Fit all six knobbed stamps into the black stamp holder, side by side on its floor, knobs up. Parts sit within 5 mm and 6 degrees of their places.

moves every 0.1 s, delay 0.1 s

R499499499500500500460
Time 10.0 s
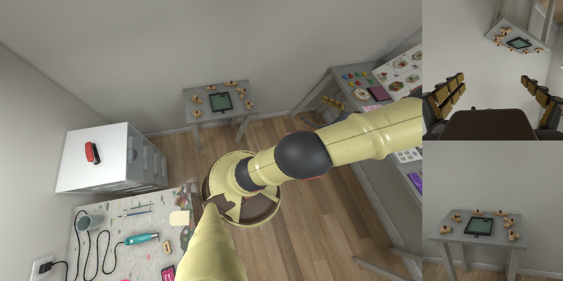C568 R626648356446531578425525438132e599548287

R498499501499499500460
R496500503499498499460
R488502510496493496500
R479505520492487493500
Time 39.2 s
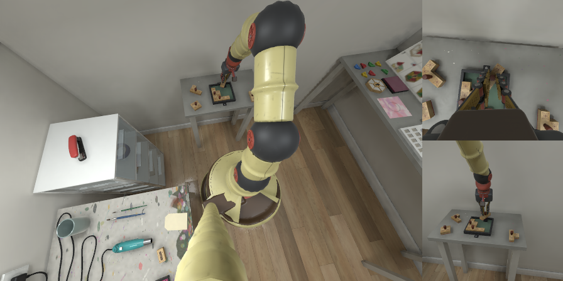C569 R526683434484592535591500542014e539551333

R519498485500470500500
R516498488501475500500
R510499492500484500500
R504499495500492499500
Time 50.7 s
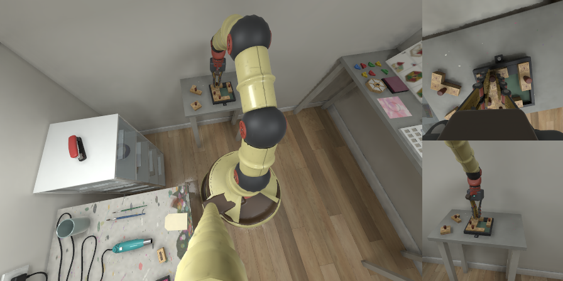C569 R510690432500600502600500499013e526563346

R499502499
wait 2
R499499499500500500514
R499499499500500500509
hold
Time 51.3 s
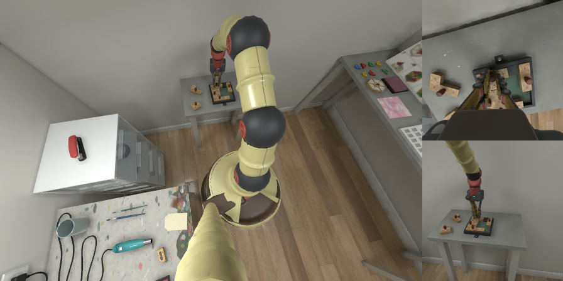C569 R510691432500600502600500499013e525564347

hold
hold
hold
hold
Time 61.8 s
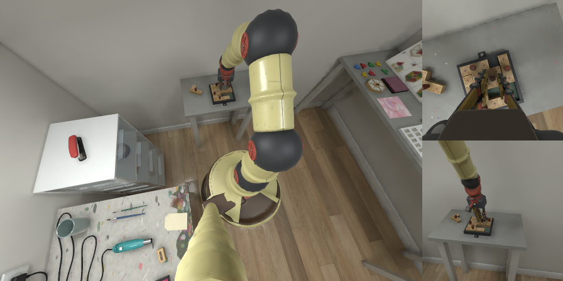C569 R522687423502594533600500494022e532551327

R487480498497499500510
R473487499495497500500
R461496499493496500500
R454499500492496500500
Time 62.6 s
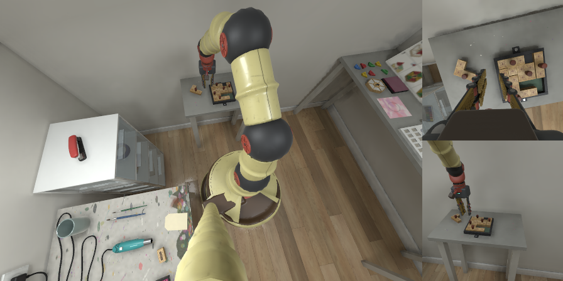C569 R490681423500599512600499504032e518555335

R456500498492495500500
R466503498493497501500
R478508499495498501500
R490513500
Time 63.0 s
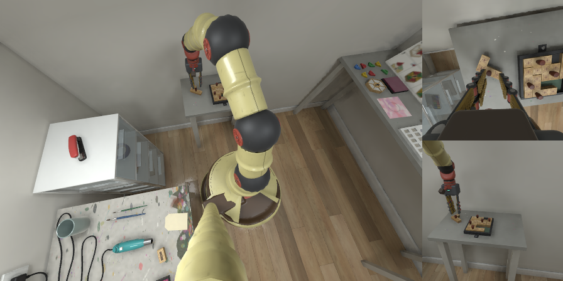C569 R475683422501600502600499509032e510561340

R498517499
R501518499
R501515499
R501509500
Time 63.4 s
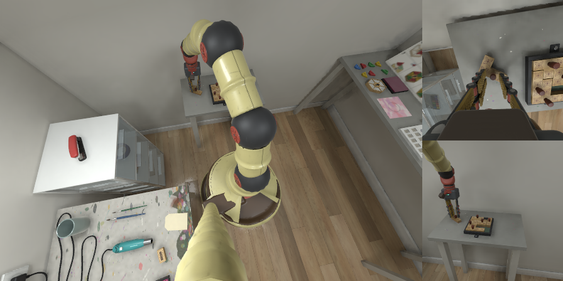C569 R474691422500600501600499509032e509564343

R501503500
R501500499
hold
hold
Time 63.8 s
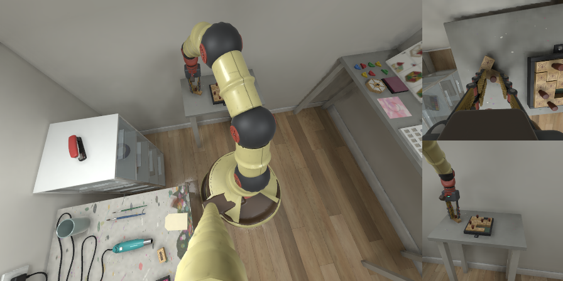C569 R474693422500600502600500509032e508565344

hold
hold
hold
R502498500
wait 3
R501498499500500500467
hold
hold
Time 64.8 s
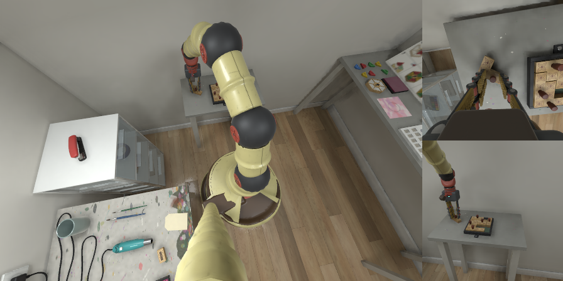C569 R474692422500600502600500509032e508565344

hold
hold
hold
hold
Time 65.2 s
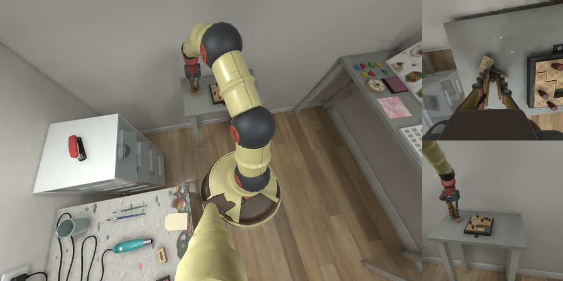C569 R474692422500600502600500509014e508565344

hold
R502496499
R502491499
R503482499500503500500
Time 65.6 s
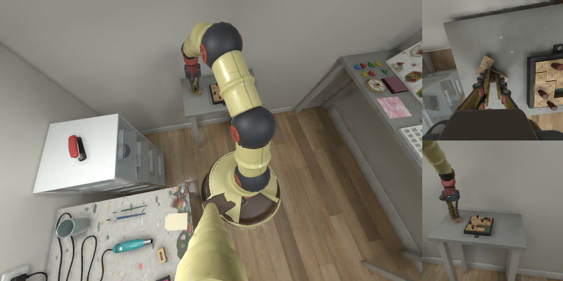C569 R475692422500600501600500509013e509565343

R508471499500509500500
R514466498500517500500
R520471496500525500500
R524481496500530500500
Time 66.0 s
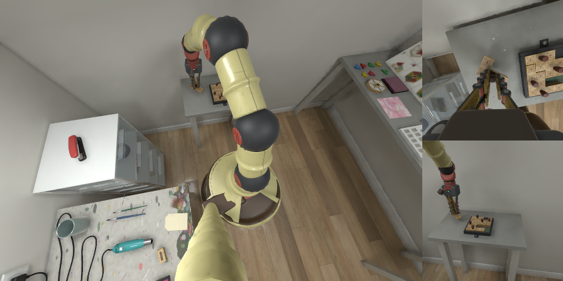C569 R478680422500600502600500491013e513558338

R525491496499531500500
R524497496499532500500
R524499496500532500500
R524499496500532500500
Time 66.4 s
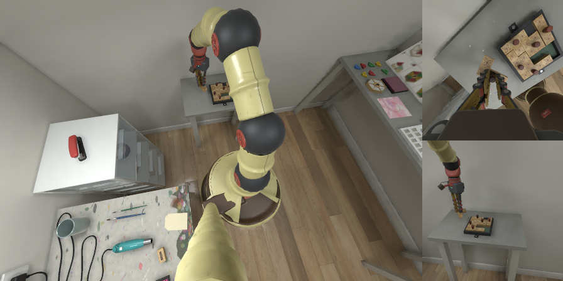C569 R487677420501600501584500446013e518555336

R525498496500532500500
R524498496500532500500
R524498496500532499500
R524498495500532499500
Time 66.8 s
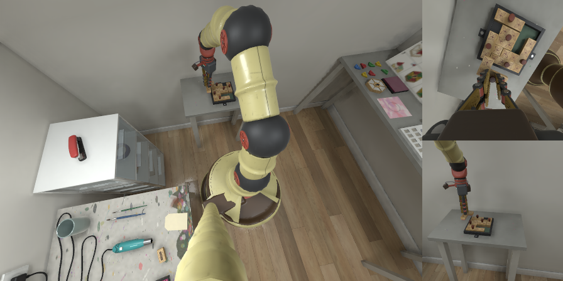C569 R496678419501600501554500416013e522553335

R524498495500532500500
R524498496500532500500
R524498496500532500500
R524498496500532500500
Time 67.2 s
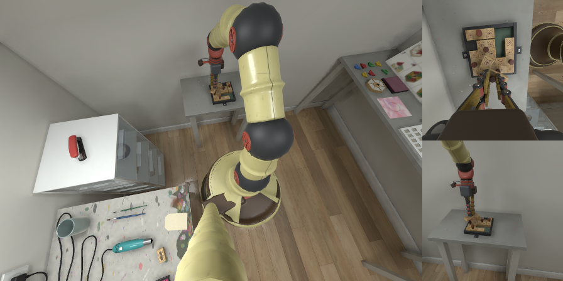C569 R507677418501600500502500400013e527551333

R524498496500532499500
R524499495500532499500
R524500495500532500500
R523502496500531500500
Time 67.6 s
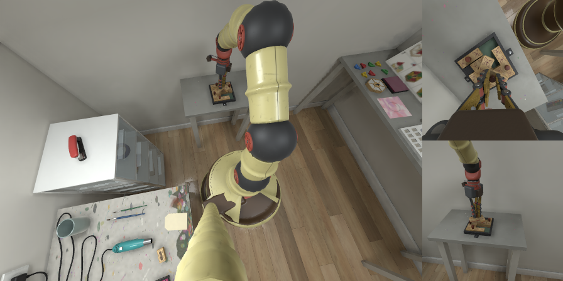C569 R517678418501600499455500411013e532550332

R522509496500529499500
R517515496500524499500
R511513497500515500500
R505507499500507500500
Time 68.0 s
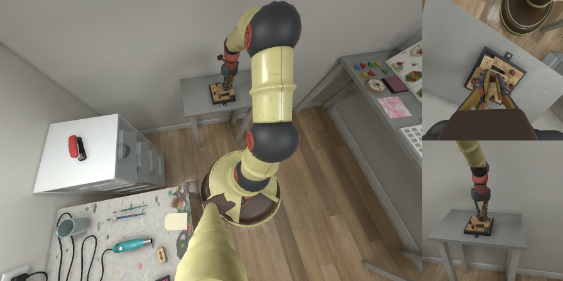C569 R525683417501600498424499435013e534552334

hold
R500498498501501499500
hold
R500498499500500500500
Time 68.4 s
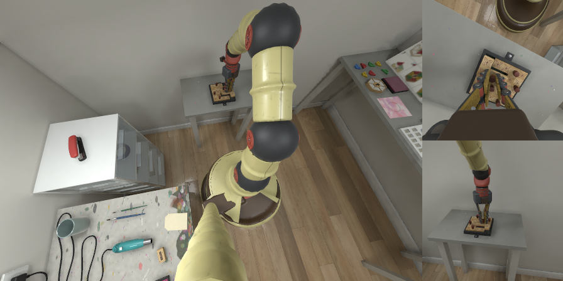C569 R526684417501600499421500438013e534552333

hold
hold
hold
hold
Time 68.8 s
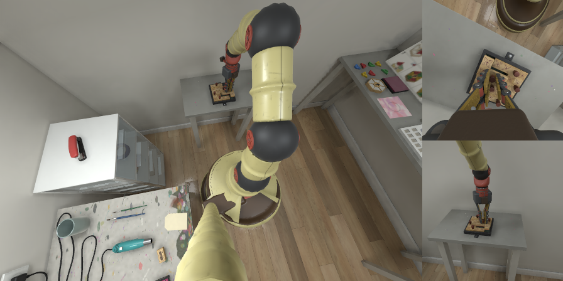C569 R526684417501600498421500438013e535552334

R499498498
R498498498
R499498498
hold
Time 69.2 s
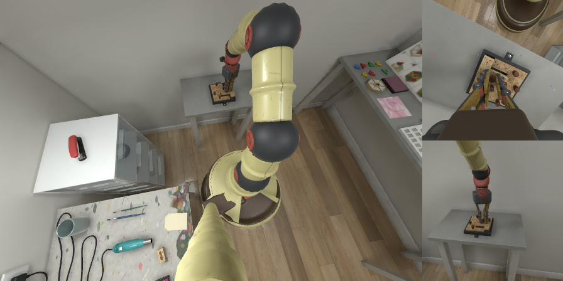C569 R526684417501600498421500438013e534552334

hold
hold
R500500499500499500500
R500502498
R500504498500499500500
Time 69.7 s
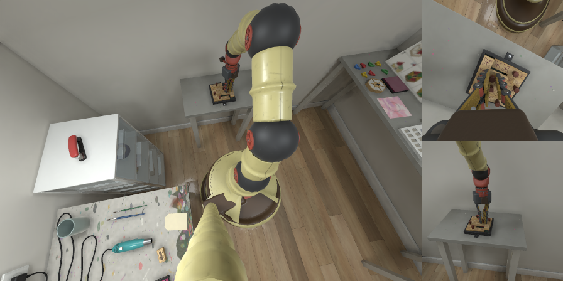C569 R526685417501600498422500438013e534552334

R500504498
R500504499
R500503499
R500503499
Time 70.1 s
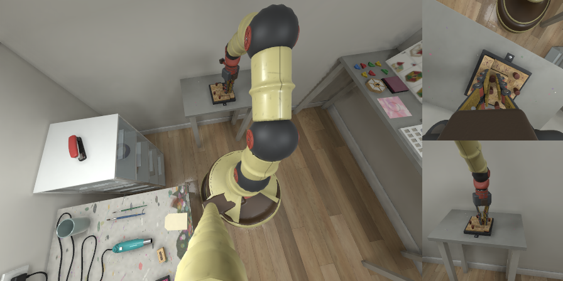C569 R526687417501600498422500437013e534553335

R500504499
R500504499
R500503499
R500503498
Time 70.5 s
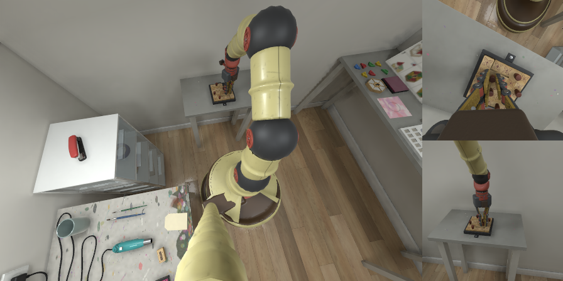C569 R526689417501600498422500437013e534554336

R500503498
R500502499
hold
hold
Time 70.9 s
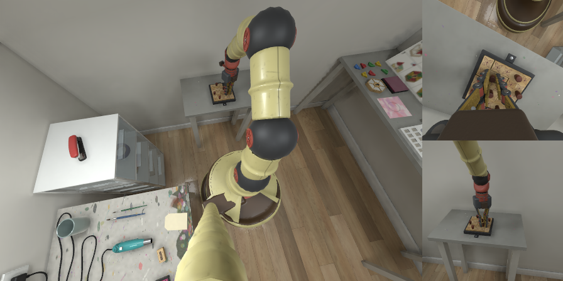C569 R526691417501600498422500437013e534555337

R500499499
hold
hold
hold
R500499499500500500514
R500499499500500500509
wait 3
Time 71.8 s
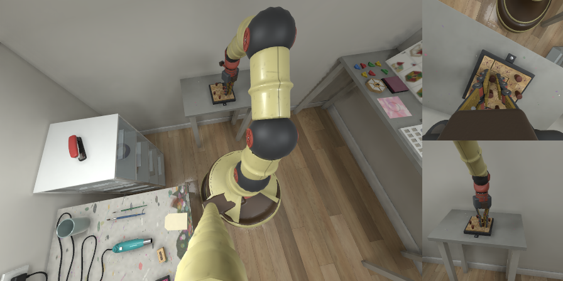C569 R526691417501600498422499437020e534555337

hold
R500497499
R500494499
R500490499
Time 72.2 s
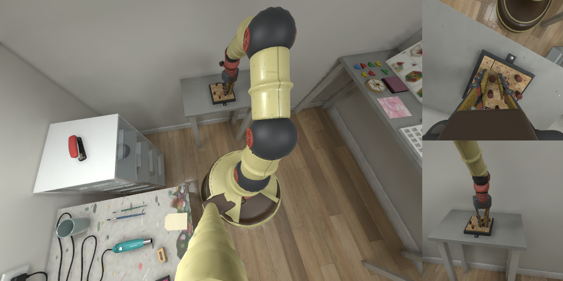C569 R526690417501600498422500437022e534554336

R500480499
R500471497501500500537
R500465493504500501500
R500464489507500501500
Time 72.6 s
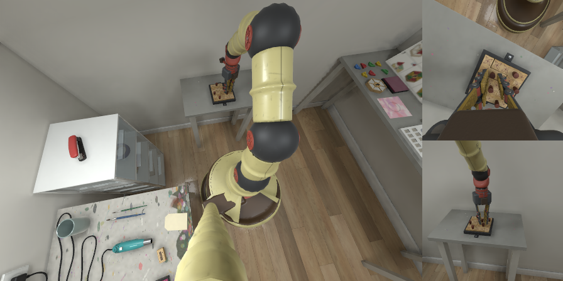C569 R526681416501600500422500437022e535548329

R501464485509500501500
R501464483511500501500
R501466483511500500500
R501469484510500500500
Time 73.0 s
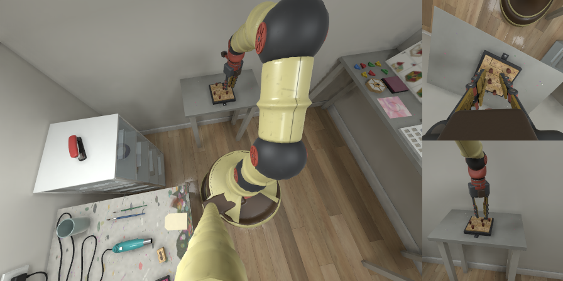C569 R526666410499599515422509438043e536538310

R500479489507500501500
R501488494504500501500
R501495498
hold
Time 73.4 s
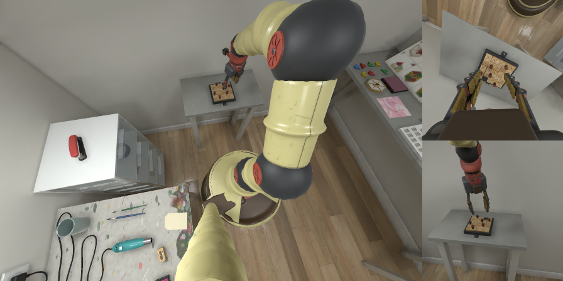C568 R527658406498597525422514439059e537535302

hold
hold
hold
hold
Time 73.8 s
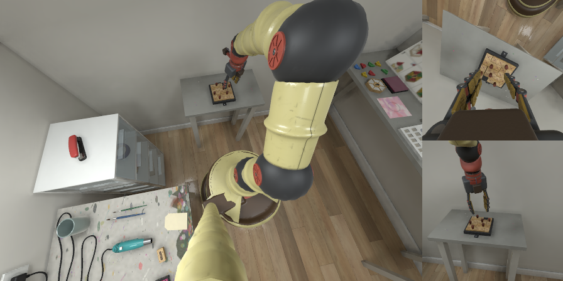C569 R527658406498597524422514439059e537535301

hold
hold
hold
hold
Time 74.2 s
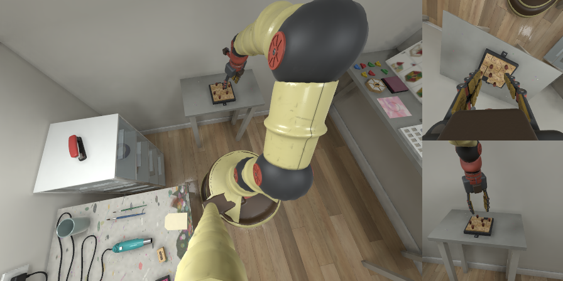C569 R527658406498597524422514439059e537535301

hold
hold
hold
hold
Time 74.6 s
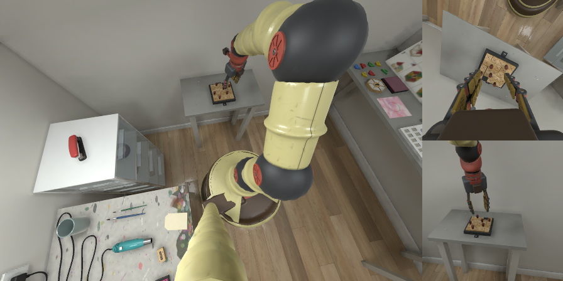C569 R527658406498597524422514439059e537535301

done
